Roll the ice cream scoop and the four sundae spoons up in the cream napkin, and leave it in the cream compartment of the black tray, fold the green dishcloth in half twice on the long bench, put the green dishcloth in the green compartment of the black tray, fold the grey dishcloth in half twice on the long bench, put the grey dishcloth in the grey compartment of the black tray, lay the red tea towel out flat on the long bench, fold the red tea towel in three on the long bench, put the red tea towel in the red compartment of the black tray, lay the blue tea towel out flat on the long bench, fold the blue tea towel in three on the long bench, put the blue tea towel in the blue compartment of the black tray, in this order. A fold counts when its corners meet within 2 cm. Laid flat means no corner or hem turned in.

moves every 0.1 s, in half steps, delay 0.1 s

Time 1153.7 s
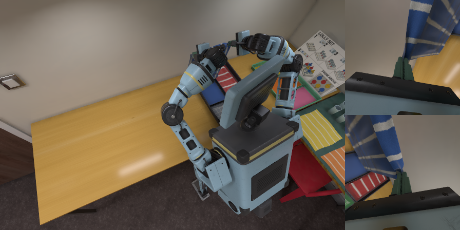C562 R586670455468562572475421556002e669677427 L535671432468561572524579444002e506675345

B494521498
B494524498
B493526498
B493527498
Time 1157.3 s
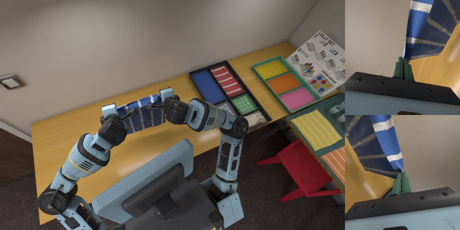C562 R494670365473562574479421558002e575677332 L441671346473561574521579442002e407675261

B495520499
B495518499
B496516498
B496513499
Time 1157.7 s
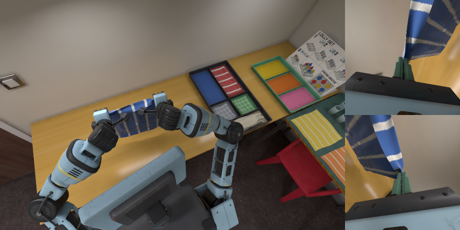C562 R488670360473562574479421558002e569677325 L435671341474561574520579442002e400675256

B497511499
B497509499
B498508499
B499505500
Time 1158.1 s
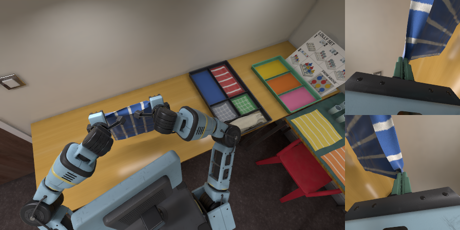C562 R485670357473562574479421558002e565677322 L432671338474561574520579442002e396675253

B500503500
hold
hold
hold
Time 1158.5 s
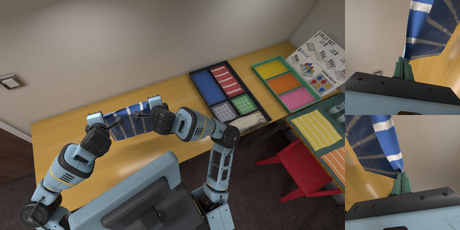C562 R484670356474562574479421558002e564677321 L431671337474561574520579442002e395675252

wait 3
R500500500 L500500500
hold
hold
R493502508 L493502506
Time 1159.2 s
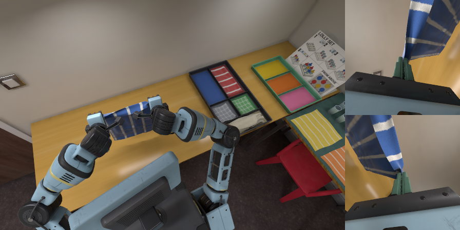C562 R484670356474562574479421558002e564677321 L431671337474561574520579442002e395675252

R485504516502498501500 L485502516502498501500
R475506527 L474504524502496501500
R467506534504496501500 L468506528504496501500
R462508537504496501500 L465506529504496501500
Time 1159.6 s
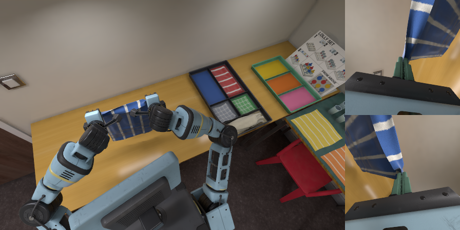C562 R480671360472561574479421557002e561678322 L427672341472561575521579443002e395676252

R462508537504496501500 L463506529504496501500
R462506537504496501500 L466506527504496501500
R464506538506496502500 L466508527504496501500
R465508536 L465510529504496501500
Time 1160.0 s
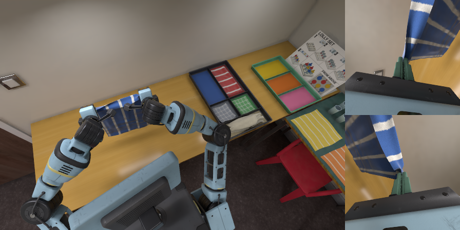C562 R471673369469559575478419555002e555679323 L420673347470559575522581446002e394679254

R467508536504498501500 L467510530504496501500
R468510537504496501500 L469510531504496501500
R470512538504496501500 L470514533503496503500
R473516541504498501500 L471516536
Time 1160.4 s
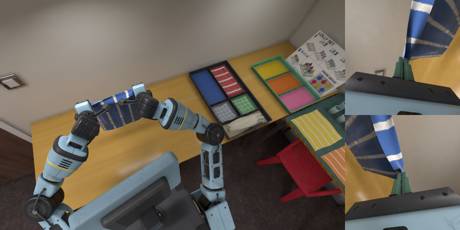C562 R464675376467557575477418552002e549681324 L413676354467557576523582448002e393681255

R473520543 L470516538
R477520543 L474518539
R481522542 L478522539
R481522542 L480520540
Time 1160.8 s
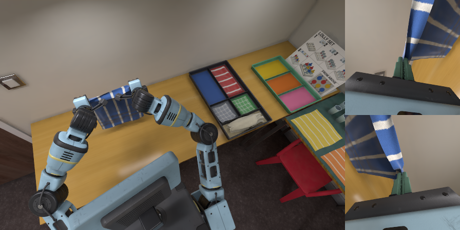C562 R458679385466556576477417551002e543684325 L407680362466556576523583449002e395684259

R481520542 L482520540
R481522542 L480520541
R484522541 L482518540
R488518532 L485514533
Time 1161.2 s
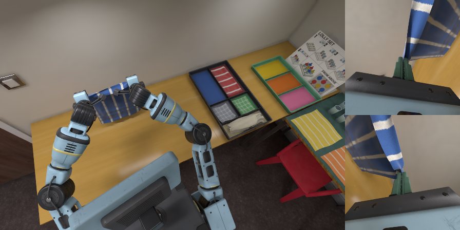C562 R454684395466556576477417551002e537687326 L402684371466556576522583449002e399687264

R492514521 L489512522
R500514506498500499500 L498514506498500499500
R505522493494500498500 L504522491494500498500
R513534484491502496500 L509534482493498495500
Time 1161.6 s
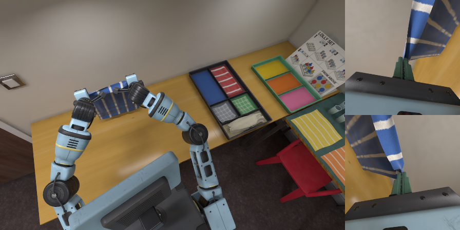C562 R453688398466557575476418552002e533690326 L401688375467557575523582448002e402689266

R516542476489502496500 L511542476491498495500
R518540470491500496500 L512540470489500496500
R519534462491500495500 L514532465491500496500
R520530459491500495500 L515528461493500497500
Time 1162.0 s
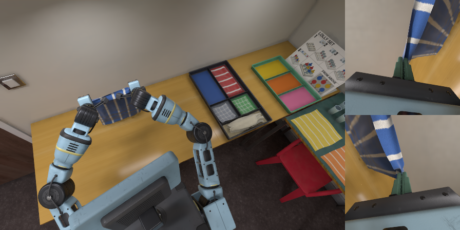C562 R456696392468563571474422557002e539692329 L404696369468563571526578443002e396692265

R520526459493500497500 L516530459491500496500
R519528462493500497500 L518532460491500496500
R517530466491502496500 L518528464493500497500
R511520478 L511518478
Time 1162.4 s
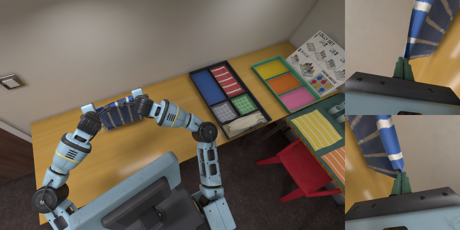C562 R460702384470567567472426561002e546694330 L408702361470567568527574439002e390693261

hold
R501500498 L501500498
hold
hold
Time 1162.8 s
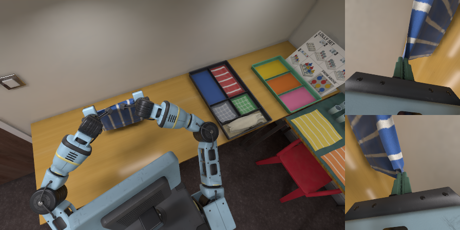C562 R461704382470569566472427563002e547694331 L409704359470568567528573438002e389694260

hold
R508512484497500497500 L505512482494498498500
R515524467493500495500 L510524468491498496500
R519532462491500496500 L513532460491500496500
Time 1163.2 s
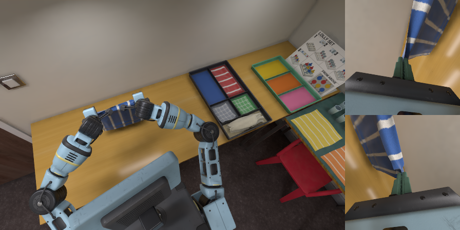C562 R462706379471570565471429564002e548694331 L410706357471570565529571436002e388694260

R519532462491500496500e523502502 L513534460489500496500
R516532463489500496500 L515536461489500496500
R516532463487502495500 L516536459489500496500
R517534462488502493500 L516534459487500495500
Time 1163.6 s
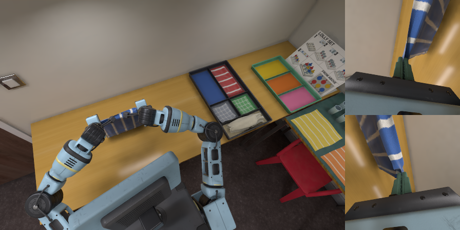C562 R465712371473575560469434569002e553695331 L413713348473575560531566431002e384696257

R517534462490500494500 L517532462487500495500
R519534462489500496500 L517532462489498496500
R521532463489500496500 L518534460489500496500
R518532464490500494500 L516534459487500495500
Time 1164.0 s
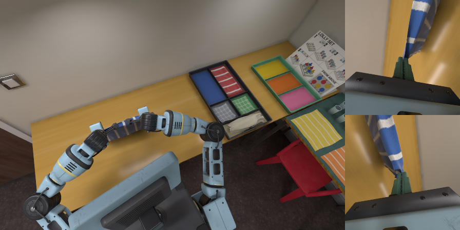C562 R469719363476581554467441574002e555698332 L417720340476581554533559426002e382698255

R516532465488502493500 L515532461487500495500e492502493
R516534465486500492500 L517534462487500495500
R518534464485500494500 L517534462485500494500
R518536464483500493500 L516536463483500493500
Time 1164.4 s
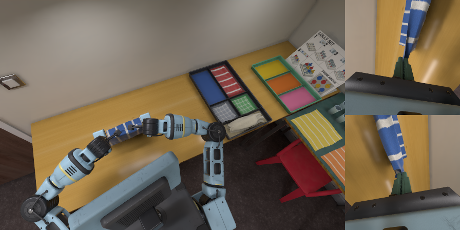C562 R473726355480586546464450579002e558700333 L421727331479586546535551421002e379699254

R517536462484500492500 L516536465483500493500
R516536463484500492500 L516538463483500493500
R518536464484502492500 L514536463483500493500
R518538464484502492500 L514534465483500493500
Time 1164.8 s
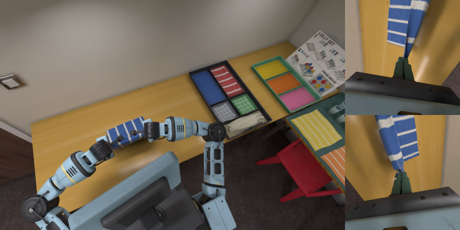C562 R476734347484592536462461584002e559703334 L425735323484592536537539416002e378702253

R519538462484500492500 L514534465483498493500
R519538462483500493500 L514534463483498493500
R519538462483500493500e510512502 L516538463484500492500
R518538464484500492500 L517540466484500492500
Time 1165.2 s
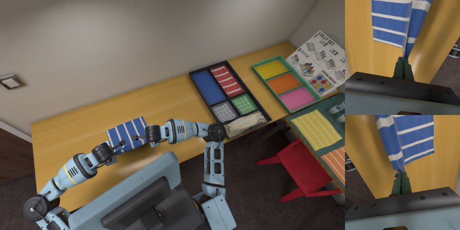C562 R480742339489596524461473588002e560706334 L428742315489596524540527412002e377706253

R517536466482500491500 L517538468481500493500
R516536463479500492500 L515536467479500492500
R517536462479500492500 L516538465479500492500
R514536463480500490500 L516538465479500492500
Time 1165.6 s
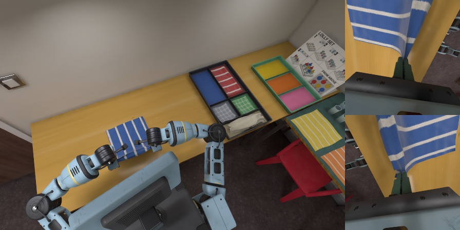C562 R484750331495599511460488591002e562710335 L432751308495599511541512410002e376711254

R512536464480500490500 L516538465479500492500e497516501
R513538466482500491500 L516538465482500491500
R514538469483500493500 L515538467484500492500
R514538469483500493500 L516538470483500493500
